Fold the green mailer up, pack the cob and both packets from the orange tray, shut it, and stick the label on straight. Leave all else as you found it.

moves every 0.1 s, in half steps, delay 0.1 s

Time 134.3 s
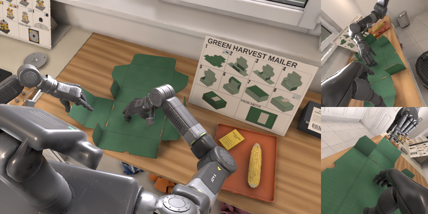C556 R473738393499600500403499525069t515505624i521589625m504589625r488590622l473592608e541699327 L417713392508600500400508503052t515500625i515409627m506457574r491460566l479461560e333675343

R509530500 L558500439499530512500i500506499
R504524500 L553510430500518509500t500498498i500511500
R504524498499500498500t499501501i499502500m499501501 L547524427500508504500t500492499i500512500
L529542448t500490500i500512500
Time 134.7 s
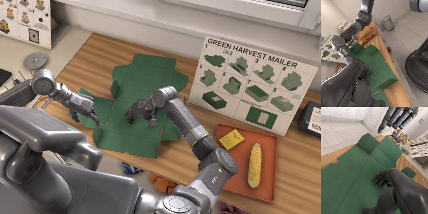C556 R474740393499600501403499524070t516503624i522588625m505589625r488590622l473592608e541700326 L427713379501600500402500519044t515496625i515416626m506457574r491460566l479461560e339679349

Rt498501501 L517554473t500489500i500505500
R506524499 L506552490t500490500i500504500
Rt498502500i499503500m499502501 L502542499t500499499i500504499l500500499
L501524502t500501500i500502500
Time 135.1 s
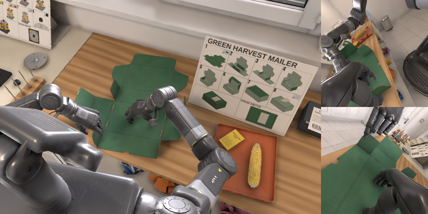C556 R474740393499600500403499523069t516503625i521588625m504588625r488590622l473592608e541700327 L431724371500600500402500520025t515482625i515426626m506457574r491460566l479461560e339683346

Lt500497500
Ri499503500m499502501 Li500503500r500500499
Rt497502500 Lt500498500i499500500r499500500
Lt500498500i500502500
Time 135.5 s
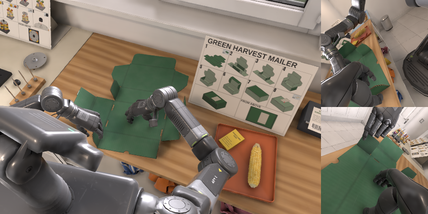C556 R474740393499600501403499523070t516504624i521589625m504589625r488590622l473592608e541700327 L431726371500600500402500520023t515480624i515428625m506457574r491460566l479461559e339684345

Rm499503502 Li500499500
L502500504i500499500
Ri500502500 L503500505
Rt497503500i501500500
Ri501499500
Rt496503500i501498500m499504502
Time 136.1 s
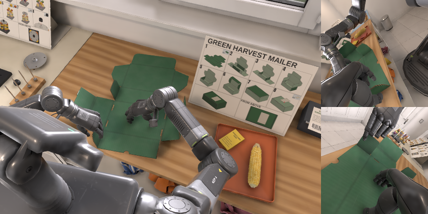C556 R474740393499600501403499524071t516504624i520591625m504588625r488590622l473592608e541700326 L431726372500600500402500520021t515479624i515428625m506457574r490460566l479461559e339684345

hold
Ri500499500 Lt500495500i500505500
hold
Rt496504500 Lt500495500i500505500
Rm499505501 Lt500496500i500505500
Lt499496500i500505500
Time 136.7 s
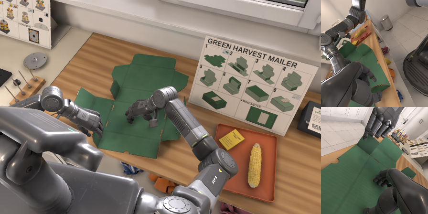C556 R474740393499600501403499524070t516504624i521589625m504589625r488590622l473592608e541700326 L431726372500600500402500520014t516474624i515432626m506457574r490460566l479461559e339684345

Lt499496500i500506500
Rt495503501 Lt499496500i500506500
Lt500496500i500506500
Lt500495500i501506500
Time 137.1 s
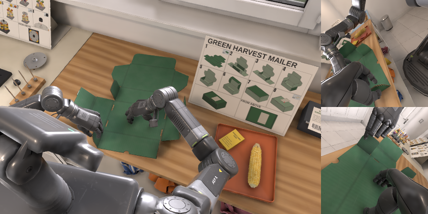C556 R475740392499600501403499524070t516504624i521589625m504589625r488590622l473592608e541700326 L431726372500600500402500520006t515469624i515439626m506457574r490460566l479461559e339684345

Rt495503500 Lt500495500i501506500
Rm499505502 Lt500495500i501506500
Lt500495500i500505499
Rt495503499 L503496510t500495500
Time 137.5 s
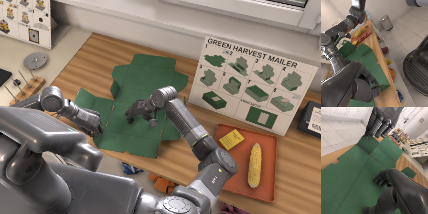C556 R474740393500600501403499524070t515504625i521589625m504589625r488590622l473592608e541700326 L431726372500600500402500520000t515463625i516446626m506457574r490460566l479461559e339684345

L506490520t501495498i501506498
L507484530500502500500t501489495i502513495m500500497r500499498l500500498
L506484533t501483493i503519492r500500497l501500497
L507484537t501482493i504519492m500500497
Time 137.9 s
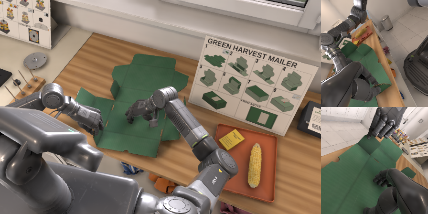C556 R475740392499600501403499524070t515504624i521589625m504589625r488590622l473592608e541700326 L431725374500600500402500520000t516462625i516448626m506457574r490460566l479461559e341684347

L509484543i503518492m500500497r500500497l501499497
L512486548m500500497r500500497
Rm502504501 L512492552m500500497l500500498
L512500555m500500497r500499497l500500498
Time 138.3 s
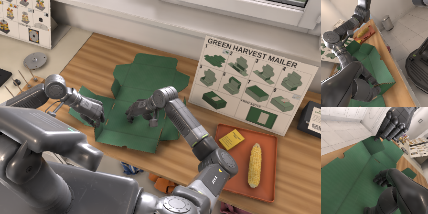C556 R475740393499600501403498524069t515506624i521589625m502590626r488590622l473592608e541700326 L433722382500600499402500521000t516462624i517450625m506456569r490460562l479460555e345684352

Rt495501500 L511510558
Rt495500500m502503501 L511520558t500482493i503516493m500500497r500499497l500499498
Rm503502501 L511526553
L509530547
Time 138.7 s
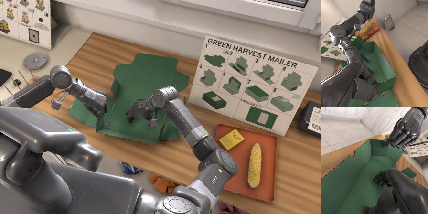C556 R475740393499600501403499525069t515506624i521589625m503591625r488590622l473592608e541700326 L436722393501600500402501521000t516462624i517450625m506456566r490459558l478460553e351685356

Rt495499500 L506532537t500482493m500499498r500499499l500499499e521504514
L505530527
Rm502501501 L503526519
Rt494499500 L501520511r500499499
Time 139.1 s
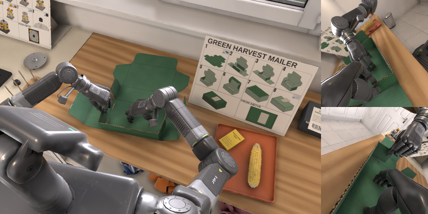C556 R475740393499600501403499525069t515506624i521589625m504591625r488590622l473592608e541700326 L437727401501600500402501521000t516462624i517450625m506455563r490458557l478459551e356686360

hold
Rt494498500
Rm502501501
hold
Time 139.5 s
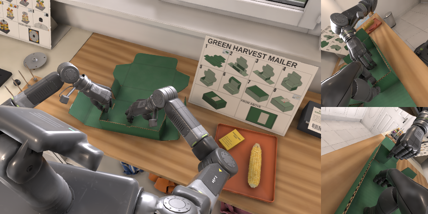C556 R474740393499600501403499525070t515505625i521589625m504590625r488590622l473592608e541700326 L438728402501600500402501521000t515462624i517449625m506455563r490458556l478459551e357687360

Rm502501501 Lt500491497i501509497
Rm502500501 Lt500501500i500501500
Li500499500
Rt494498499 Lt500502500i500499500
Lt500501500i500498500
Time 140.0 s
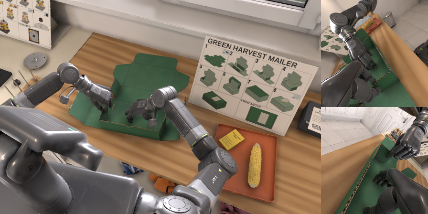C556 R474740393499600501403499525070t515505625i521589625m504590625r488590622l473592608e541700326 L437729402500600500402500521000t515464625i517449626m506455563r490458556l478459551e357687360

Lt500501499i500495500
Rm501500501 Lt500507499i498482500m500501504r500500503l500501501
L503500501t500514499i498475498m500502507r500501504l501502505
Li498480498m500502507r500503504l500501504
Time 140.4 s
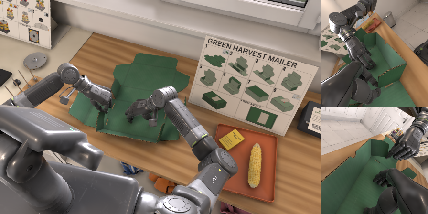C556 R474740393499600501403499525070t515504624i521589625m505590625r488590622l473592608e541700326 L437729402500600500402500521002t515467624i517445627m506456564r490458557l478459551e357687360

Lt499506501i499492500m500500503r500501505l500501503
Lt500501501i500500501m500499504r500501505l500500502
Rt495499500 Lm500499504
L505492518506500499500t500499500m500500502l501500502
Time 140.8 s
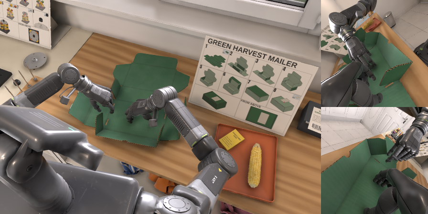C556 R474740393499600501403499525070t514504624i521589625m504590625r488590622l473592608e541700326 L437729402500600500402500521021t515479625i515427625m506457571r490460563l478461556e357687360

L508478548517504498500i500501500m500500502r500500501
Rt496499500 L513472575523504497500r500500501l500500502
L518482584522502495500l500500502
Rm500500502 L520490587522500495500
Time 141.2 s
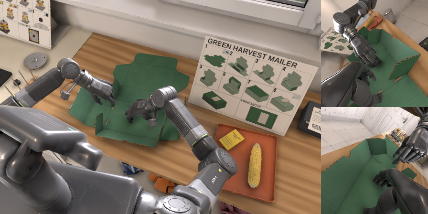C556 R474740393499600501403499525070t514504624i521589625m504590625r488590622l473592608e541700326 L438726409502600508403500522020t515478625i515428625m506457574r490460565l479461558e360685362

L520496587523500497500
L518500579521500498500
L515506567519500497500
L511510553514500497500
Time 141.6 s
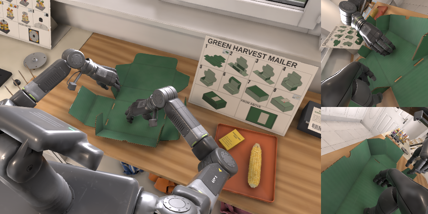C556 R474740393499600501403499524070t514504624i521589625m504589626r488590622l473592608e541700326 L443724429506597525403500523020t515478625i515428625m506457574r490460566l478461560e369684367

Rt497499500 L509510543512500498500
Rm500500501 L507506530
L505502513504500500500
hold
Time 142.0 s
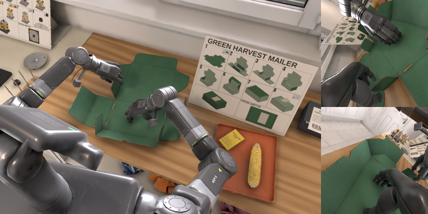C556 R474740393499600501403498524070t514504625i521589625m504589626r488590622l473592608e541700326 L445726438508594532403500523020t515478625i515428625m506457574r490460566l478461560e375684369

hold
hold
Rt498500499
hold
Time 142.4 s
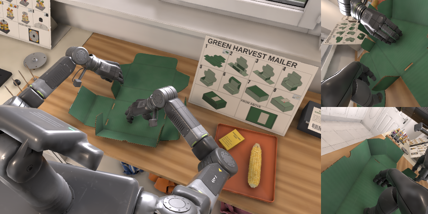C556 R474740393499600501403499524070t514504625i521589625m504589625r488590622l473592608e541700326 L445726439508594533403500523020t515478625i515428625m506457574r490460566l478461560e375684369

Rm501500501 L502500499
Rt498500500
hold
L500500500
Rm500500501
Rt498500501 Lt500497500i500502500
Lt500495500i500504500
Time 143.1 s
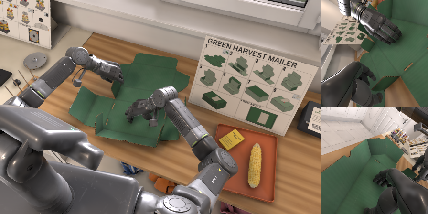C556 R474740393499600501403498524070t515504624i521589625m504590625r488590622l473592608e541700326 L445727439508594533403500523020t515478625i515428625m506457574r490460566l478461560e375684369

Lt500495500i500504500
Lt500495500i500505500
Rt498500500m500499501 Lt500495500i500505500
Lt500495500i500505500
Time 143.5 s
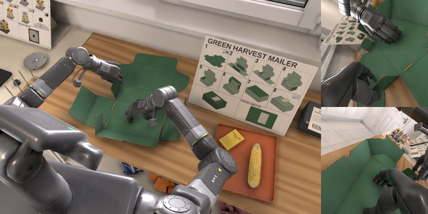C556 R474740393499600501403499524070t515504625i521589625m504590625r488590622l473592608e541700327 L445727439508594533403500523011t515472625i515433625m506457574r490460566l478461560e375684369

Lt500496500i500505500
Lt500495500i500505500
Lt500495500i500505500
Lt500495500i501505500
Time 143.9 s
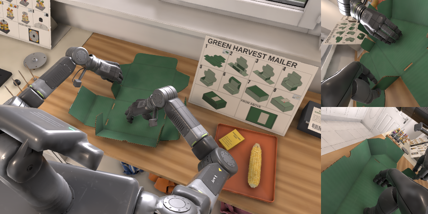C556 R474740393499600501403499524070t515504625i521589625m504590625r488590622l473592608e541700327 L445727439508594533403500523003t515466625i516440626m506457575r490460566l478461560e375684369

Lt500495500i501505500
Lt500495500i501505500
Rt499500500 Lt500495500i501505500
Lt500496499i500504499
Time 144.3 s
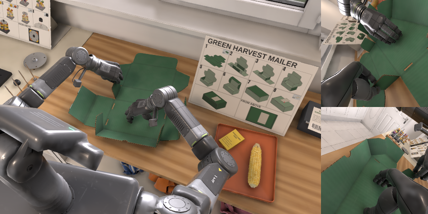C556 R474740393499600501403499524070t515504625i521589625m504590625r488590622l473592608e541700327 L445727439508594533403500523000t515461625i516444626m506457575r490460566l478461560e375684369

Lt501489496i501510496m500500498r500499498l501500498
Lt502483493i503516493m500500497r500500497
L501498497t502481492i504518492m500500497r500500497l501500497
L500492491t502481492i503519492m500500497r500500497
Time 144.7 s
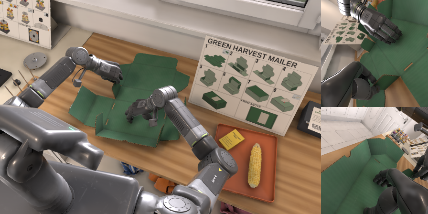C556 R474740393499600501403499524070t515504624i521589625m504590625r488590622l473592608e541700327 L445727439508594533403500523000t515459624i517446626m506457573r490460564l479461558e375684369

L497488481m500500497r500500497l500500498
L496484472502500499500m500500497r500500497l500500498e469498489
L496482468504500498500m500500497r500500497l500500498
L493482463506500499500
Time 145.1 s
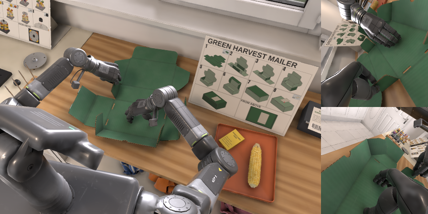C556 R474740393499600501403499524070t515504624i521589625m504590625r488590622l473592608e541700327 L445724435508594534403500523000t515458624i516446626m506457569r490460560l479460555e371684368

Rm499499501 L492484456508500498500m500500497r500499497l500499498
Rt499501500 L492488452510500497500
L492494447512500498500m500500497l500499498
L493500445512500498500t503482493m500499498r499499499
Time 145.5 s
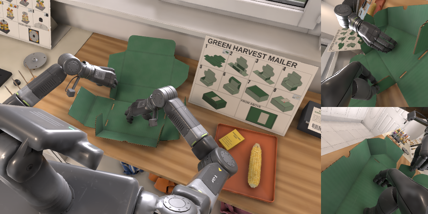C556 R474740393499600501403499523070t515504624i521589625m505590625r488590622l473592608e541700327 L443722429509591540403500522000t515458624i516446626m506456566r491459558l479460553e362686363

Rm498499502 L492508443512502498500
L491516446512502498500
L491524450512500498500m500499499r500498499l500499499
Rm498498501 L493528454512500496500
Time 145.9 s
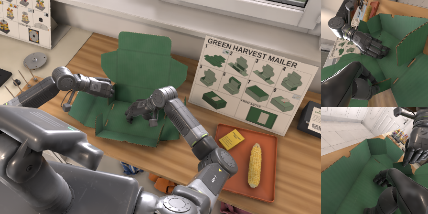C556 R474740393499600501403499523070t514504624i521589625m504590625r488590622l473592608e541700326 L440723418511586549403500523000t514458624i516446626m506456564r490459557l478459552e352688355

L496530459512500496500
L499528469508500498500
L501524477504502500500
Rt501502500 L500518487
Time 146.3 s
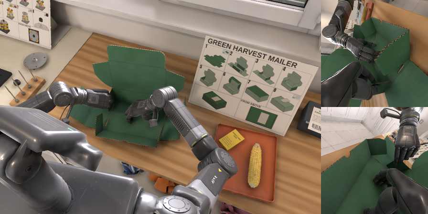C556 R474740393499600501403499523070t514504624i521589625m504589625r488590622l473592608e541700326 L439728411513581557402501522000t514458624i516446626m506455563r490457556l478458551e346691348

Rm499499501 L500512496
L501510497
L502508499
hold
Lt505482493
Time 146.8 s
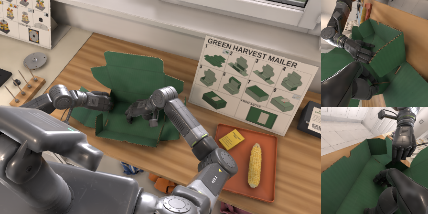C556 R474740393499600501403499523070t514504624i521589625m504590625r488590622l473592608e541700326 L439730409514581558403501523000t514458624i516446626m506455563r490457556l478458551e345691347

R508518498t501505501i500497500m500496501r500498500l500497501
R507482496496500497500t501510500i500491500m500491500r500492500l500492501
R506440494497498499500t501513500i500488500m500488500r500489500l500488501
R504404491500498500500t500511500i500488500m500489500r500489500l500489500
R508396482500498500500t500506500i500496500m500498500l500495499
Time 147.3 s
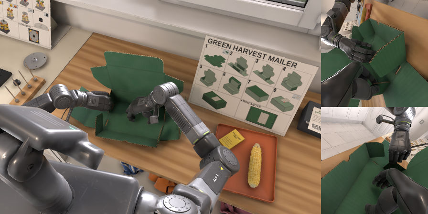C556 R475732392499600500402499522050t515515624i521579625m504580625r488581622l473581610e542698327 L439730409514581557403501523000t514458624i516446626m506455563r490457556l478458551e345691347

R519402472t502522495i499489498m500494498r500495500l500497499
R535412463499500498500t500501500i500498500m500496500
R550436450498500496500t500504500i500495500m500496500
R561462440498500492500t499491502i500503501
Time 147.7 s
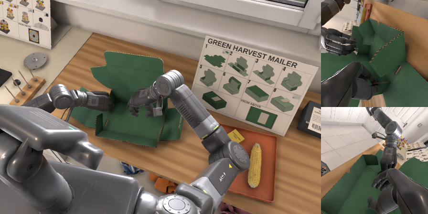C556 R480713386500600500402500522031t516526623i521571625m504574625r488575622l473576609e549692328 L439730409514581557403501523000t514458624i516446626m506455563r490457556l478458551e345691347

R565490435495500482500
R564514441495500478500
R545542462496500484500
R525560482
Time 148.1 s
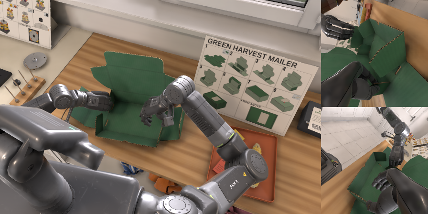C556 R492711374510599498403510522037t515521624i521573625m504573625r488574622l473576609e559688320 L439730409514581557403501523000t514458624i516446626m506455563r490457556l478458551e345691347

R509560495
R504546500
R501526502
R500508500 Lt506482493
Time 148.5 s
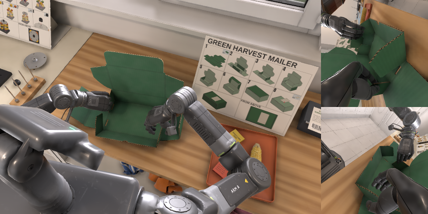C556 R495723372513599497403513522038t515520624i521573625m504573625r488574622l473576609e561692315 L439730409514581557403501523000t514458624i516446626m506455563r490457556l478458551e345691347

hold
hold
Rt500503500i500497500m500498500r500496500l500496500 Lt506478491i505523489
Rt500505500i500495500m500496500r500494500l500494500 Lt507466482i508535479m500501501r500500501l500500501
Rt500505500i500495500m500496500r500494500 Lt508461477i509539474
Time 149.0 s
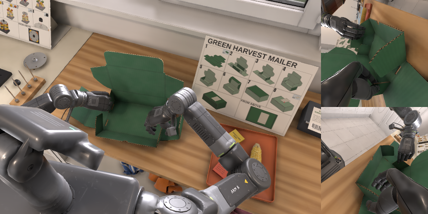C556 R495724372513599497403513522035t515522624i521572625m504572625r488572622l473574609e561692315 L439730409514581557403501523000t515458624i516446626m506455563r490457556l478458551e345691347

Rt500504500i500495500m500496500r500494500l500495500 Lt508461476i509539473m500500499
Rt500504500i500495500m500496500r500494500l499495500 Lr500500499l501500499
Rt500504500i500495500m500496500r500494500
Rt500504500i500495500m500496500r500494500l500496500
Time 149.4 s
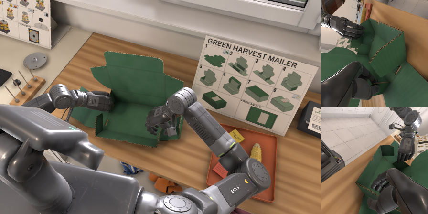C556 R495724372513599497403513522025t515526624i521566625m504568625r488565622l473568609e561692315 L439730409514581557403501523000t515457624i516447625m506455563r490457557l478458551e345691347

Rt500504500i500495500m500496500r500494499l500495500
Rt500504500i500494500m500496500r500494499
Rt500504500i500494500m500495500r500494500l500496500
Rt500504500i500494500m500495500l500496500
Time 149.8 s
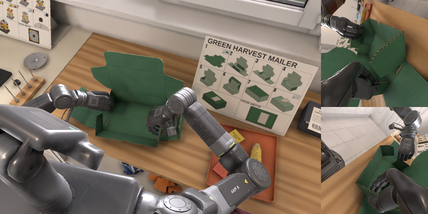C556 R495724372513599497403513522013t515532624i521558626m504562625r488557621l472562609e561692315 L439730409514581557403501523000t515457624i516446625m507455562r490457556l478458551e345691347

Rt500504500i500494500m500495500r500495500l500496500
Rt500504500i500495500m500495500l500496500
Rt500505500m500495500l500496500
R501500502t499500500m500495500l500496500
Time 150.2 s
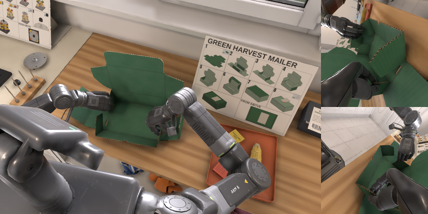C556 R495724372513599497403513522003t515536625i521553626m504555625r488551622l472557609e561692315 L439730409514581557403501523000t515457624i516446625m507455562r490457556l478458551e345691347

R501500511t500508498i500493498m500499500r500498500l500494500
R505502522t502523490i499484493m501496497r500496500l500494500
R508508532t505538480i498478489m501493495
R510514540t505540477i497475487m501492495
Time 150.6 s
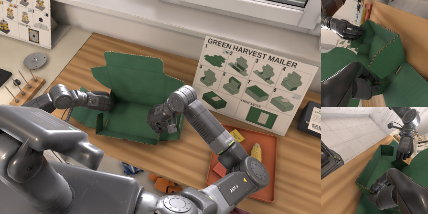C556 R496724374513599497403513522000t515537624i522551626m504552624r488549622l472551609e560692316 L439730409514581557403501523000t515457624i516446625m507455562r490457556l478458551e345691347

R509522543i496474486r502493496
R510528540r502492496
R510530531r501494497
R510530522r500497498 L499508498503500501500
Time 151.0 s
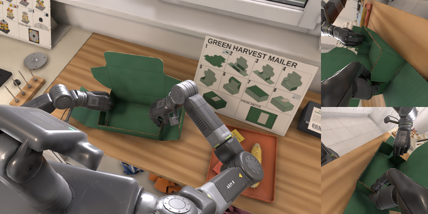C556 R497727383512599497403513522000t516539624i521551626m505551623r488546621l472549609e557692320 L439730409514581557403501523000t515457624i516446625m507455562r490457556l478458551e345691347

R507528512 L499506498513498500500
R507528508i497473486m499492496r500500501l496502501 L498506496523496497500
R510526506i497475487r500500501l496503502 L501506497531498495500
R511526503 L501508497531500495500
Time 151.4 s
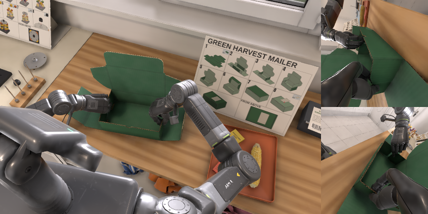C556 R497729386512599498403512521000t515539624i521551626m505551624r488543619l477546607e555692321 L438730409515575565402501522000t515457624i516446625m507455562r490457556l478458551e344692344

Rt506539477r500499499 L502506499531500495500
L502506499529500496500
L503506501529500496500
L503506501529500496500
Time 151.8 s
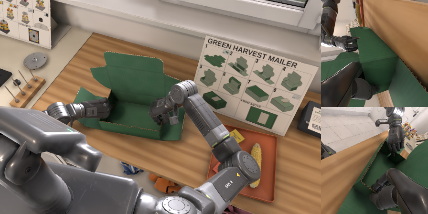C556 R497729386512599499403512521000t515539624i521551626m503551624r488543619l477545607e555693321 L438730409518558579402501522000t515457624i517447625m507455562r490457556l478458551e342696337

L503508501526500497500
L501510502521498498500
L499510503513498500500
L499512503
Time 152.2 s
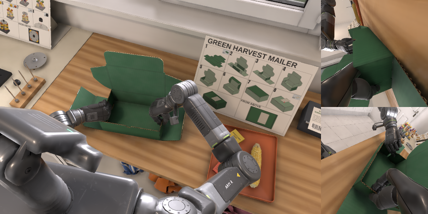C556 R497729386512599499403512521000t515539624i521551626m503551624r488542619l477544606e555693321 L439729409520544588402501521000t517458624i517447625m506455562r490457556l478458551e342701330

R508524502495500498500
hold
hold
Rt504530485i498481491m501494497l496503502
Rt501511496i499493497m501498499l499501501
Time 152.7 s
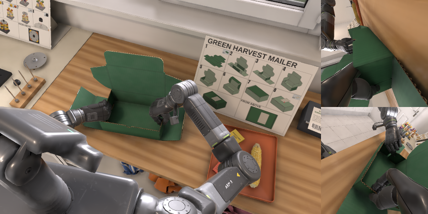C556 R497729386513599499403512521000t515539624i521551626m503551624r488542619l478544606e555693321 L439729409519544588402501521000t516458624i517447625m506455562r490457556l478458551e342701330

Rt500499500i500501500m500501500r500501500l500501500
Rt500499500i500501500r500502500
Rt500499500i500502500m499502500r499504501l498504501
Rt500499500i500502500m500503500r499505501l497505502
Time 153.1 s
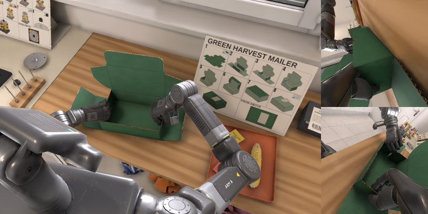C556 R498730386513599499403513521001t516537624i521553626m503552624r489541618l481540603e555693321 L439729409519544588402501521000t516458624i517447625m506455562r490457556l478458551e342701330

Rt500495500i500507500m500506501r499509502l496509503
Rt500490500i500513499m500512501r498524504l492526506
Rt500489500i500514499m500513501r498531504l490535506
Rt500494500i500509500m501509501r500525502
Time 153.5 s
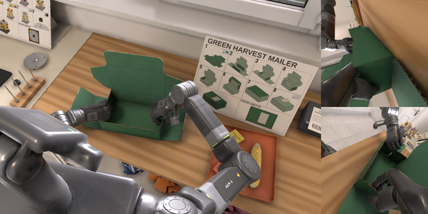C556 R498730386513599499403513521013t515532624i521560626m503559625r488551619l481545603e555693321 L439730408519544588402501521000t516458624i517447625m506455562r490457556l478458551e342701330

Rr501511500l491524503
Rr501498500l495512499
Rr500495501l496509499
Rr500495501l499498501
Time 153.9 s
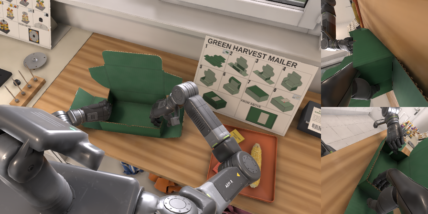C556 R498732386513599497403513521028t516526624i521569626m504568625r488574621l472579608e555693321 L439729409519543588402501521000t516458624i517447625m506455562r490457556l478458551e342702329

R500492500l502490502
R498456501r500499500l503489501
R496416502
R497392506500500504500
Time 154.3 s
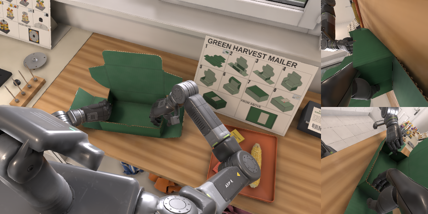C556 R498729386513599497403513521028t516526624i521569626m504568625r488569622l472573609e555692322 L439729409519543588402501521000t516458624i517447625m506455562r490457556l478458551e342702329

R499398507501500506500
R500436504
R499478503
R499498503498500501500 Lt506461477i509540473
